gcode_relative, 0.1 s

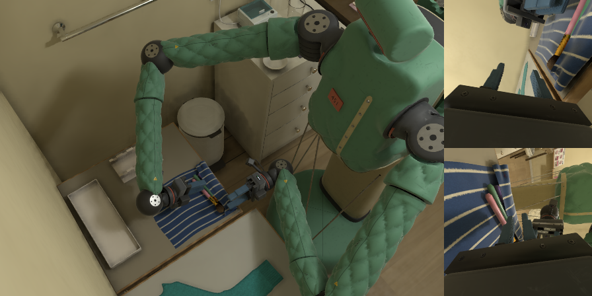R 585 -162 853, -91 1 -41, -41 0 91, 17. L 538 -41 887, 100 1 0, 0 0 -100, 56. Base. Camera 908 455 2224, -29 -44 -85, -84 55 0

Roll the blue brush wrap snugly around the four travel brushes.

T1 G91 G1 X-0.5 Y0.9 Z0.5 A-0.4 B-1.3 C0.0 S17.2
T2 G91 G1 X-1.7 Y0.0 Z0.0 A0.0 B0.0 C0.0 S64.0
